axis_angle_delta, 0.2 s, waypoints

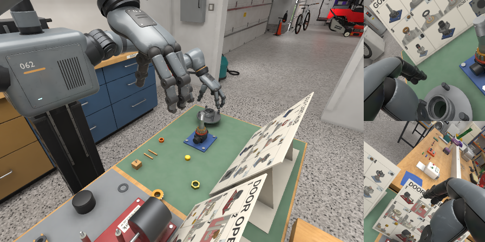R 610 21 405, 0 0 -100, 100 0 0, 96, tips 17 -13 122, 29 106 124, 6 107 125, -18 107 121. L 451 494 116, 0 0 -100, -100 -9 0, 96, tips 17 12 122, 28 -100 125, 6 -105 125, -13 -40 67. Camera 843 -201 554, -52 64 -57, 78 63 0

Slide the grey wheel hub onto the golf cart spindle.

right position: 0.1 0.0 0.0
left position: 0.2 0.3 -3.6; gripper: 8.3; thumb: 0.0 -0.7 0.1; index: 0.0 0.5 -0.1; middle: 0.0 1.1 0.0; ring: 0.0 -0.1 0.0
